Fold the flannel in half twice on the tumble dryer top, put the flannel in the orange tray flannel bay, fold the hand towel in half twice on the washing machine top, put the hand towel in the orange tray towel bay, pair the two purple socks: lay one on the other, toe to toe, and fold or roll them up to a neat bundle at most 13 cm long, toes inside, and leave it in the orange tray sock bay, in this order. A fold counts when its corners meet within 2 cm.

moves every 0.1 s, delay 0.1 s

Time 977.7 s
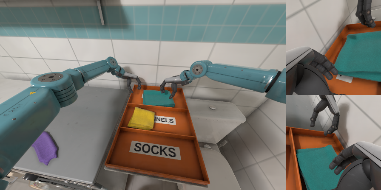C540 R533589358486598490442500582046t515516624i521578625m504577626e594533285 L486597380522594475423501436044t515483625i521424625m504424625e433546312 E509540

L500500500499501501500
R500500500
L500500500500500500500
hold
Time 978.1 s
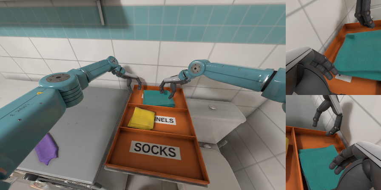C540 R533589358486599490442500582046t515516624i521578625m504577626e593533285 L486597380521594474422500437044t515483625i521424625m504424625e435546312 E509540

hold
R501500500502501501500
R503500500504503502500e508494495
R504500499506506503500
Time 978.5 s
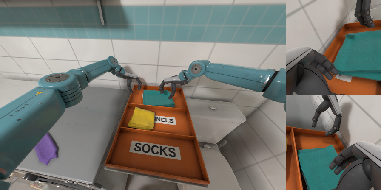C540 R533589358485599493444497583046t515516624i521578625m504577626e595532284 L486597380521594474423500437044t515483625i521424625m504424625e435546312 E509540

R505499498507509504500
R506499497509511506500
R507500496511512507500
R506501496511511507500e514493488
